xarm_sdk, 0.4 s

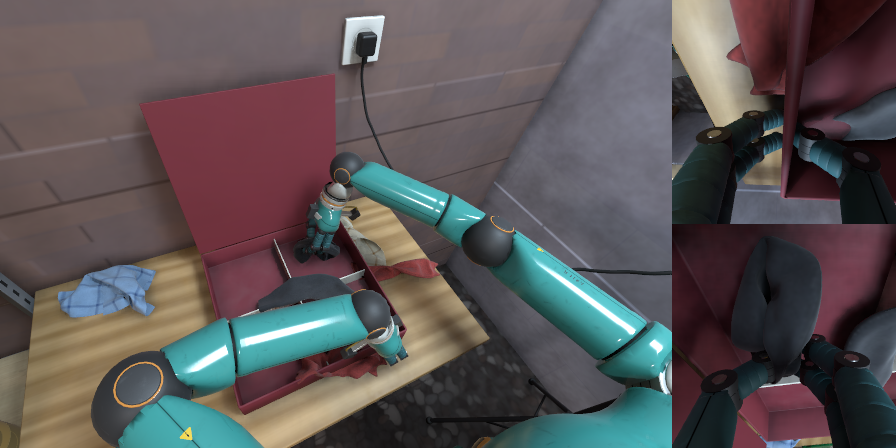R 665 79 800, 1 31 -95, -99 10 2, 0, tips 0 -3 145, 12 8 148, -12 5 149. L 387 10 767, -1 -40 -91, 100 -2 0, 0, tips 0 9 143, 12 -6 146, -12 -6 146. Base. Camera 224 278 1447, 56 -34 -75, -43 -90 8
right.set_servo_cartesian([664.9, 79.1, 800.4, 178.6, 18.3, -96.1])
right.set_gripper_position(0)
right.move_thumb(0.0, -3.1, 145.2)
right.move_index(11.5, 7.8, 147.9)
right.move_middle(-11.5, 4.9, 148.8)
left.set_servo_cartesian([387.4, 9.5, 766.8, -179.7, 23.8, 89.2])
left.set_gripper_position(0)
left.move_thumb(0.0, 9.1, 143.3)
left.move_index(11.5, -6.3, 145.8)
left.move_middle(-11.5, -6.0, 145.6)
base.move(0.0, 0.0, 0.0)

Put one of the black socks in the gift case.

right.set_servo_cartesian([665.2, 86.8, 783.5, 178.7, 18.3, -96.1])
right.move_thumb(0.0, 13.3, 136.1)
right.move_index(11.5, -8.4, 140.6)
right.move_middle(-11.5, -13.2, 139.7)
left.set_servo_cartesian([387.4, 9.4, 767.0, -179.7, 23.9, 89.3])
left.move_thumb(0.0, -10.3, 133.0)
left.move_index(11.5, 8.9, 138.6)
left.move_middle(-11.5, 10.2, 137.4)
